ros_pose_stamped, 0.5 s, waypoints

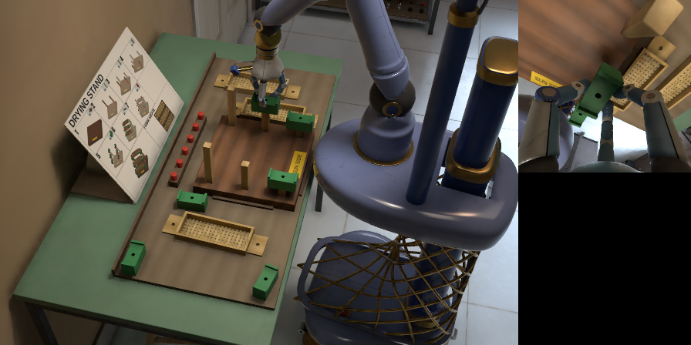R 409 -47 151, -1 7 -100, 12 -99 -7, 29, tips 0 -31 147, 13 13 143, -12 13 143. Base. Camera -87 1312 1420, 24 -63 -74, -93 -36 0
pose: {position: {x: 0.4086, y: -0.0470, z: 0.1505}, orientation: {x: -0.997, y: -0.062, z: 0.004, w: 0.033}}
gripper: {position: 0.0295}
thumb: {thumb_x: 0.0000, thumb_y: -0.0315, thumb_z: 0.1466}
index: {index_x: 0.0134, index_y: 0.0131, index_z: 0.1429}
middle: {middle_x: -0.0122, middle_y: 0.0132, middle_z: 0.1426}
base: {forward: 0.0000, left: 0.0000, turn_left: 0.000}

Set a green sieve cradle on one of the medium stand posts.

pose: {position: {x: 0.4084, y: -0.0468, z: 0.1512}, orientation: {x: -0.998, y: -0.062, z: 0.003, w: 0.033}}
gripper: {position: 0.0580}
thumb: {thumb_x: 0.0000, thumb_y: -0.0384, thumb_z: 0.1466}
index: {index_x: 0.0323, index_y: 0.0212, index_z: 0.1465}
middle: {middle_x: -0.0325, middle_y: 0.0212, middle_z: 0.1464}
base: {forward: 0.0000, left: -0.0001, turn_left: 0.000}
